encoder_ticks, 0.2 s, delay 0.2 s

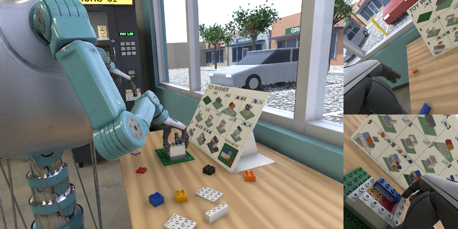R joints 10 29 -35 117 -9 -85 66, 414 -225 58, 0 -1 -100, 91 -42 1, 43, tips 14 7 124, 15 83 125, 6 45 63. L joints 18 -6 -27 137 -18 -115 15, 397 104 242, 0 0 -100, -100 0 0, 96, tips 15 12 123, 21 -106 124, 4 -106 125. Torso joints 318. Base. Camera -122 -809 385, 65 73 -24, 74 -67 -7
2158,2382,1647,3379,1950,1077,2795,43,14,7,124,15,83,125,6,45,63,2257,1974,1739,3607,1838,736,2213,96,15,12,123,21,-106,124,4,-106,125,318,0,0,2048

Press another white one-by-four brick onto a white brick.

2162,2386,1645,3390,1954,1065,2795,55,14,0,124,15,94,125,6,44,68,2257,1974,1739,3607,1838,736,2213,96,15,12,123,21,-106,124,4,-106,125,318,0,0,2048
